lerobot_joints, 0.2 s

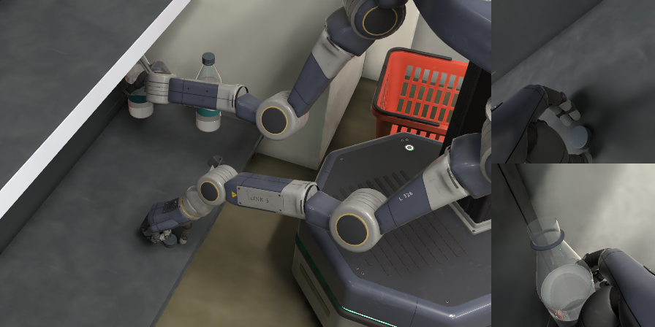R joints 18 34 39 50 -79 -52 140, 430 -672 100, 43 -61 -67, -81 -58 0, 78, tips 15 0 124, 21 92 126, 4 95 126, -13 93 122, -28 91 109. L joints -39 45 -25 29 0 -38 28, 505 -216 21, 0 1 -100, -83 56 0, 45, tips 16 -16 125, 24 -76 125, 6 -76 126, -10 -42 57, -22 -41 52. Torso joints 31. Camera 776 730 1224, -30 -64 -70, -92 39 4
{"right_j1.pos": 18.1, "right_j2.pos": 34.3, "right_j3.pos": 39.5, "right_j4.pos": 50.1, "right_j5.pos": -79.3, "right_j6.pos": -52.0, "right_j7.pos": 140.3, "right_grip.pos": 82, "right_thumb_x.pos": 14.9, "right_thumb_y.pos": 0.4, "right_thumb_z.pos": 124.1, "right_index_x.pos": 21.3, "right_index_y.pos": 92.3, "right_index_z.pos": 125.9, "right_middle_x.pos": 4.2, "right_middle_y.pos": 95.1, "right_middle_z.pos": 125.8, "right_ring_x.pos": -12.9, "right_ring_y.pos": 93.1, "right_ring_z.pos": 122.1, "right_little_x.pos": -27.5, "right_little_y.pos": 90.6, "right_little_z.pos": 108.6, "left_j1.pos": -39.1, "left_j2.pos": 45.1, "left_j3.pos": -24.5, "left_j4.pos": 29.3, "left_j5.pos": 0.5, "left_j6.pos": -38.2, "left_j7.pos": 27.8, "left_grip.pos": 47, "left_thumb_x.pos": 15.6, "left_thumb_y.pos": -16.2, "left_thumb_z.pos": 124.6, "left_index_x.pos": 23.7, "left_index_y.pos": -75.8, "left_index_z.pos": 125.4, "left_middle_x.pos": 6.5, "left_middle_y.pos": -76.5, "left_middle_z.pos": 125.8, "left_ring_x.pos": -10.4, "left_ring_y.pos": -42.1, "left_ring_z.pos": 57.0, "left_little_x.pos": -22.3, "left_little_y.pos": -40.8, "left_little_z.pos": 51.7, "t1.pos": 30.8}

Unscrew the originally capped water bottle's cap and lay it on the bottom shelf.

{"right_j1.pos": 16.7, "right_j2.pos": 33.4, "right_j3.pos": 39.8, "right_j4.pos": 52.0, "right_j5.pos": -78.5, "right_j6.pos": -53.0, "right_j7.pos": 139.9, "right_grip.pos": 100, "right_thumb_x.pos": 15.2, "right_thumb_y.pos": -13.4, "right_thumb_z.pos": 122.8, "right_index_x.pos": 20.6, "right_index_y.pos": 103.1, "right_index_z.pos": 125.2, "right_middle_x.pos": 4.2, "right_middle_y.pos": 106.4, "right_middle_z.pos": 125.6, "right_ring_x.pos": -12.8, "right_ring_y.pos": 104.2, "right_ring_z.pos": 121.9, "right_little_x.pos": -27.6, "right_little_y.pos": 102.1, "right_little_z.pos": 103.4, "left_j1.pos": -37.4, "left_j2.pos": 43.3, "left_j3.pos": -24.5, "left_j4.pos": 36.2, "left_j5.pos": 0.7, "left_j6.pos": -43.0, "left_j7.pos": 26.3, "left_grip.pos": 60, "left_thumb_x.pos": 15.7, "left_thumb_y.pos": -10.5, "left_thumb_z.pos": 124.4, "left_index_x.pos": 23.6, "left_index_y.pos": -82.0, "left_index_z.pos": 125.2, "left_middle_x.pos": 6.4, "left_middle_y.pos": -83.7, "left_middle_z.pos": 125.8, "left_ring_x.pos": -10.4, "left_ring_y.pos": -40.5, "left_ring_z.pos": 62.8, "left_little_x.pos": -21.2, "left_little_y.pos": -39.8, "left_little_z.pos": 55.7, "t1.pos": 30.8}
